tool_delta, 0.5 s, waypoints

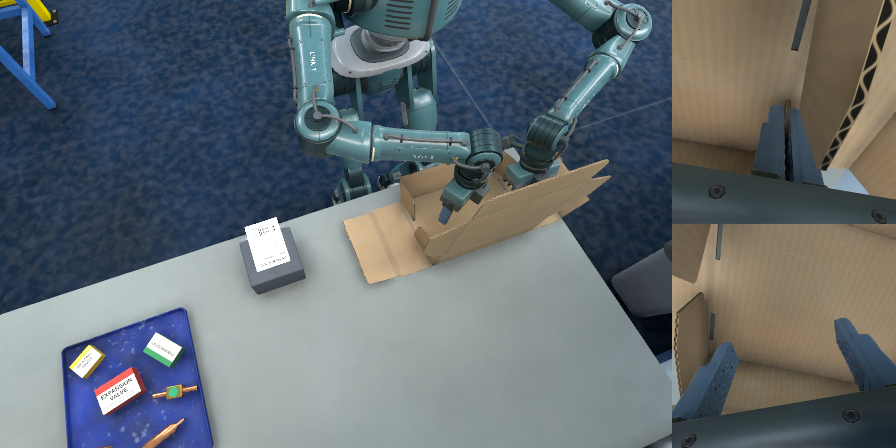R 267 783 401, 3 100 -4, 68 1 73, 79. L 453 850 451, 9 96 -26, 95 0 32, 2. Base. Camera 876, -1 91 42, 100 1 0

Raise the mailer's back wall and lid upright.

R541469465497505425487 L502501506500529499501 B500500500
